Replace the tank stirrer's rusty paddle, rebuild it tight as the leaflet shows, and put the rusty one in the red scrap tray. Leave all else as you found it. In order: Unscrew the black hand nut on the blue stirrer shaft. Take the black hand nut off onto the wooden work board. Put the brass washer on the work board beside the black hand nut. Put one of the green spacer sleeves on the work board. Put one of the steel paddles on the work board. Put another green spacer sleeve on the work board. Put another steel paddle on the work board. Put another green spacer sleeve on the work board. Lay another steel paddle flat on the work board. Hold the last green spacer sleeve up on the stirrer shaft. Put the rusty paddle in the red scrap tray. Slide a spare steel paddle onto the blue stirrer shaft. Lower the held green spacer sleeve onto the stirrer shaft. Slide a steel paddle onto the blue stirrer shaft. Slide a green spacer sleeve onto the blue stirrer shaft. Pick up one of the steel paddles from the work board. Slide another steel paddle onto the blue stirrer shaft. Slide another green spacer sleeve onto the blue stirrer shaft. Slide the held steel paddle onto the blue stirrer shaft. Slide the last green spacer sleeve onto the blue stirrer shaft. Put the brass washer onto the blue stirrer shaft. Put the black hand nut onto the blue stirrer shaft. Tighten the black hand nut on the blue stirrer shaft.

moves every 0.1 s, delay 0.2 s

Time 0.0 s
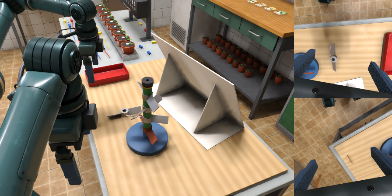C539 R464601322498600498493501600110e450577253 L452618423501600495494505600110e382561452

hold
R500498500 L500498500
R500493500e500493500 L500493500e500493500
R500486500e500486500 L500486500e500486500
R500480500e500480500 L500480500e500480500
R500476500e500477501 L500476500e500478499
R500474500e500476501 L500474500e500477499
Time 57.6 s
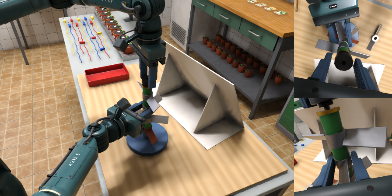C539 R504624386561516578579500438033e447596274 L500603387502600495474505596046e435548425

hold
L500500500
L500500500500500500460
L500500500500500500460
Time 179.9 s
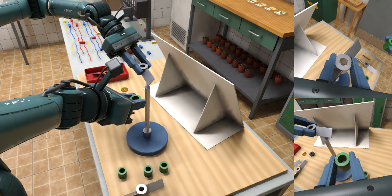C539 R497594356553549569579501438025e447528256 L499597385567557452439504421029e401569456

L502503496
hold
hold
L499499498500500501500
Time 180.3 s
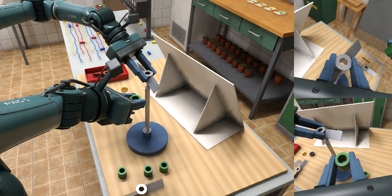C539 R497594356553549569579501438025e447528256 L501598382567557452440504420029e404570455

L499499497
L499500497
L500502499
L500504499
L500505500
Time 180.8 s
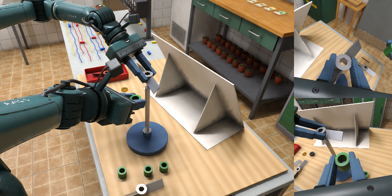C539 R497594356553549569579501438025e447528256 L500598381566558452440504420029e404570454

L500506500
L500506500
L499506500
L499505500
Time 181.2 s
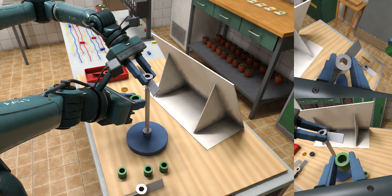C539 R497594356553549569579501438025e447528256 L501601381566558452439504420029e404571454

L500504500
hold
hold
L500500500
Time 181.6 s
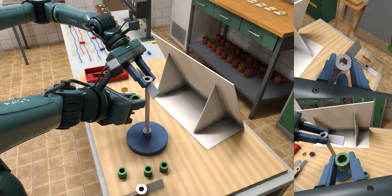C539 R497594356553549569579501438025e447528256 L501603381566558452439503420029e404571454

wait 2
L500499501
L500499502
L499500502
L499502501
L499504500
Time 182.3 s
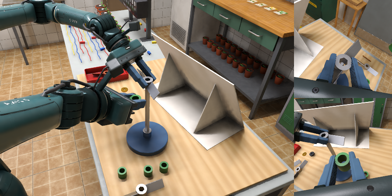C539 R497594356553549569579501438025e447528256 L501603382566558452439504420029e404571454

L500505500
L500504499
L499503499
L499504499
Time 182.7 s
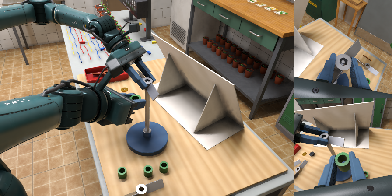C539 R497594356553549569579501438025e447528256 L500605382566558452440503420029e404572454

L499505500
L499505500
hold
hold
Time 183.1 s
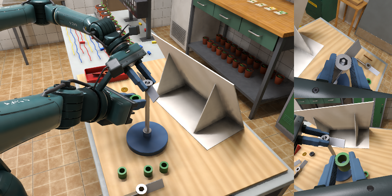C539 R497594356553549569579501438025e447528256 L501607382566558452440504420029e403572454

L499500501
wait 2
L499502500
L499505500
L499508500
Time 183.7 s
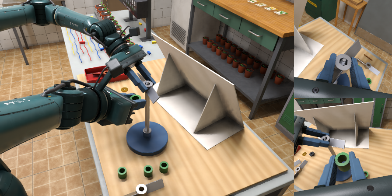C539 R497594356553549569579501438025e447528256 L501607382566558452439504420029e403573454

L499511500
L499513500
L499514501
L499509501
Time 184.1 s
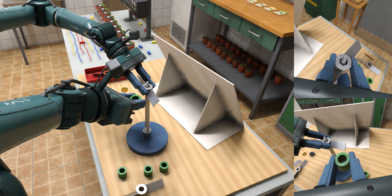C539 R497594356553549569579501438025e447528256 L501611382566558452440504420029e403574454

hold
hold
L499501500
L499502500
L499505500
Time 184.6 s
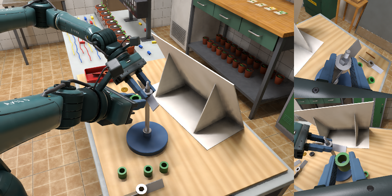C539 R497594356553549569579501438025e447528256 L501614382566558452440504420029e403575454

L499508500
L499514500
L500519500
L500522500
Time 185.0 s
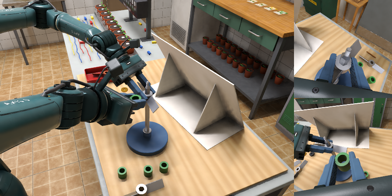C539 R497594356553549569579501438025e447528256 L501617382566558452440504420029e403576454

L500522500
L500522500
L500522501
L500522501
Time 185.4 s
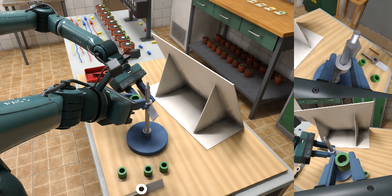C539 R497594356553549569579501438025e447528256 L501626382566558452439503420029e404580453

L500521500
L498521500
L498521500
L498522500
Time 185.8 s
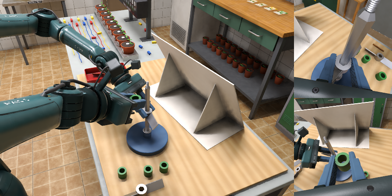C539 R497594356553549569579501438025e447528256 L501636382566558452439503420029e404583451

L498522500e503505496
L499522501
L499521501
L499516501
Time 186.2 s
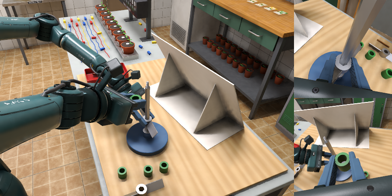C539 R497594356553549569579501438025e447528256 L501645382566557452440504420029e406586449

L499510501
L499505501
hold
L499501501
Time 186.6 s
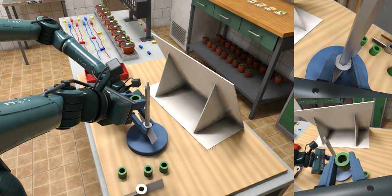C539 R497594356553549569579501438025e447528256 L501651382566557452440504420029e406588448

hold
hold
L500501501500500500515
L500501501500500500513
L499500500
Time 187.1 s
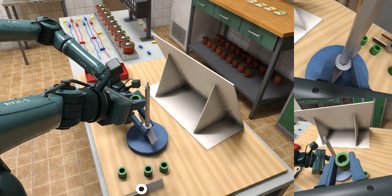C539 R497594356553549569579501438025e447528256 L501651382566557452440504420031e406589448

hold
hold
hold
hold
